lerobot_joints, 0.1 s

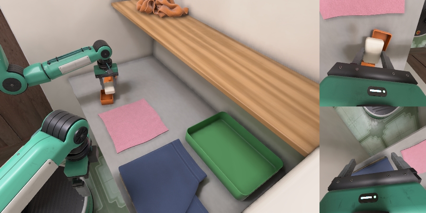R joints 31 39 -56 111 -133 95 -124, 463 -189 177, 0 0 -100, 0 100 0, 110. L joints 9 -6 20 93 -9 -100 76, 502 340 83, 0 1 -100, -99 -12 0, 51. Torso joints 876. Base. Camera 607 -471 716, 15 69 -70, 98 -17 5
{"right_j1.pos": 30.6, "right_j2.pos": 38.8, "right_j3.pos": -55.8, "right_j4.pos": 111.3, "right_j5.pos": -133.3, "right_j6.pos": 95.5, "right_j7.pos": -123.7, "right_grip.pos": 100, "left_j1.pos": 9.4, "left_j2.pos": -6.0, "left_j3.pos": 19.7, "left_j4.pos": 93.4, "left_j5.pos": -9.2, "left_j6.pos": -100.2, "left_j7.pos": 76.5, "left_grip.pos": 46, "t1.pos": 876.4, "forward.pos": 0.0, "left.pos": 0.0, "turn_left.pos": 0.0}

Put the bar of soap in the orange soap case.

{"right_j1.pos": 30.6, "right_j2.pos": 38.8, "right_j3.pos": -55.8, "right_j4.pos": 111.3, "right_j5.pos": -133.3, "right_j6.pos": 95.4, "right_j7.pos": -123.7, "right_grip.pos": 100, "left_j1.pos": 6.6, "left_j2.pos": -6.4, "left_j3.pos": 18.5, "left_j4.pos": 96.5, "left_j5.pos": -8.6, "left_j6.pos": -100.6, "left_j7.pos": 73.9, "left_grip.pos": 37, "t1.pos": 876.4, "forward.pos": 0.0, "left.pos": 0.0, "turn_left.pos": 0.0}
